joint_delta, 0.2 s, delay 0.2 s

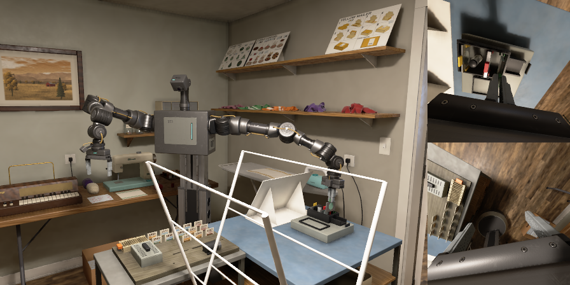R joints 112 27 -118 88 -73 20 150, 580 -255 1142, 0 0 -100, 0 -100 0, 110. L joints 62 88 -122 34 -44 49 17, 138 884 969, 6 -4 -100, 63 77 1, 5. Torso joints 870. Base. Camera 1854 716 1502, -95 -28 -14, -28 96 0

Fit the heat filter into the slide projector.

R500500500499500500500500 L483495495502525505523495 B500500500
